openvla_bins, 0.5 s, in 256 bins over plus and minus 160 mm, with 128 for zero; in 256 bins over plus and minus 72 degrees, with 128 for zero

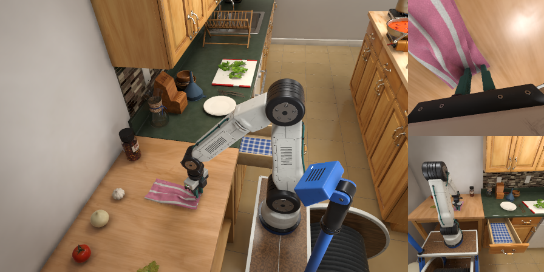R -25 257 1212, 7 76 65, 60 -56 58, 22. Camera 1924, -8 -75 -66

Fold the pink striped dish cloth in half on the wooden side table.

128 131 130 128 128 128 51
